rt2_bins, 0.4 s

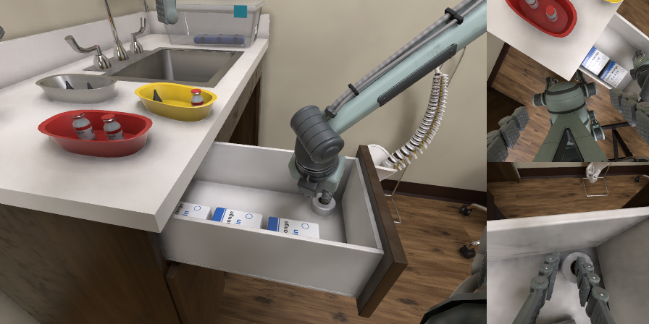R 383 -398 722, 21 -45 -87, -90 -43 0, 25. L 402 -69 1069, 0 0 -100, 0 -100 0, 116. Camera 141 -47 1105, 67 -44 -60, -55 -84 0

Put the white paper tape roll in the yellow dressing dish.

0 128 128 128 128 128 128 238 128 128 128 128 128 128 0
